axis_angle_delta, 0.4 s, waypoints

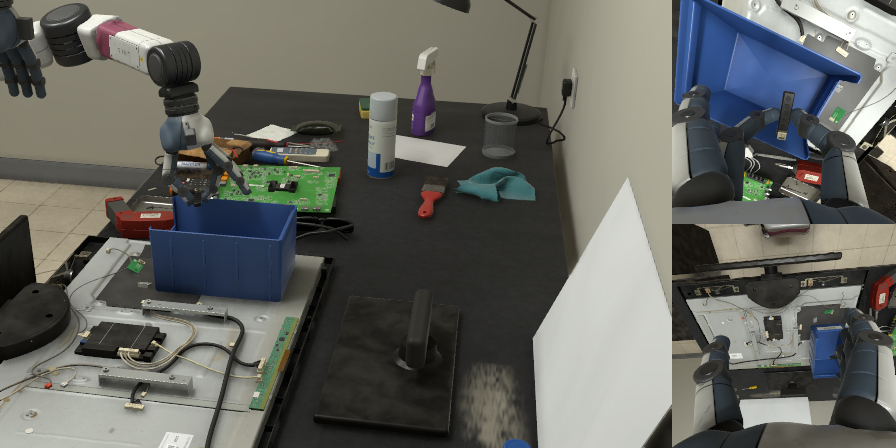R 490 -40 1207, 0 0 -100, 0 100 0, 126, tips 0 -75 145, 23 74 147, 0 74 147, -23 74 147. L 730 151 991, 19 -15 -97, -93 -34 -13, 9, tips 0 15 145, 23 -85 142, 0 -11 146, -23 -85 141. Camera 1206 -1347 1669, -14 89 -43, 99 16 2

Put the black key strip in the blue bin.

right rotation: 0.24 0.90 -0.38 0.1; thumb: 0.0 0.0 0.0; middle: 0.0 0.0 0.0; ring: 0.0 0.0 0.0
left position: 3.4 -0.2 -7.2; rotation: -0.05 -0.13 -0.99 12.4; gripper: 0.0; thumb: 0.0 -0.4 -0.1; index: 0.0 -0.1 -0.1; middle: 0.0 0.7 -0.3; ring: 0.0 0.0 0.0
